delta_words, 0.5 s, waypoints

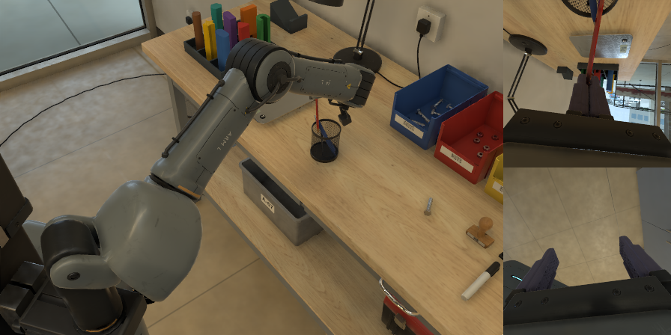R -17 674 165, 3 100 6, 46 4 -89, 94. L 145 833 1103, -18 64 75, -97 0 -23, 6. Base. Camera 1046, -3 71 70, 100 4 0

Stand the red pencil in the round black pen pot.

L right 2 down 66 near 18 tipaway 0 close 2 B500500500
